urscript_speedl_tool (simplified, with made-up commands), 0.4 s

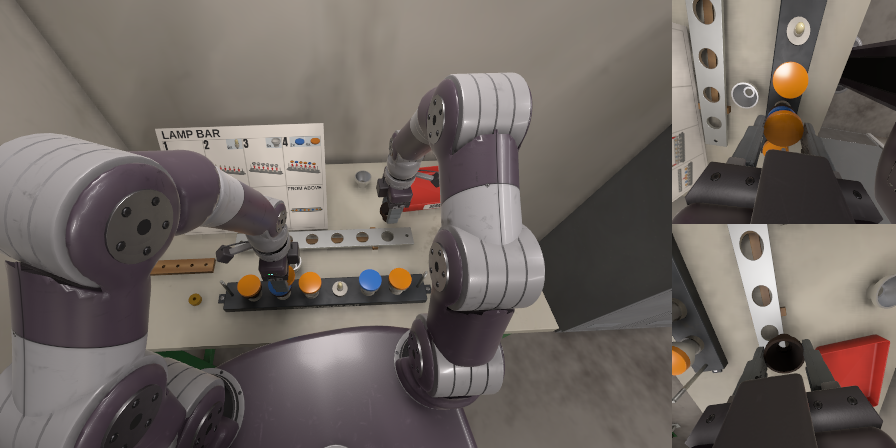R 144 633 470, -1 100 2, -10 -2 100, 51. L -119 608 273, 0 100 0, 5 0 -100, 52. Base. Camera 744, 0 83 56, 100 0 0

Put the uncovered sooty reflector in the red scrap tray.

right: speedl(in_tool([-0.162, 0.181, 0.035, -0.02, -0.01, -0.03]), a=5)
right: rq_move(144)
left: speedl(in_tool([0.001, 0.000, 0.000, 0.00, 0.00, 0.00]), a=5)
left: rq_move(140)
set_base([0.000, 0.000, 0.000])
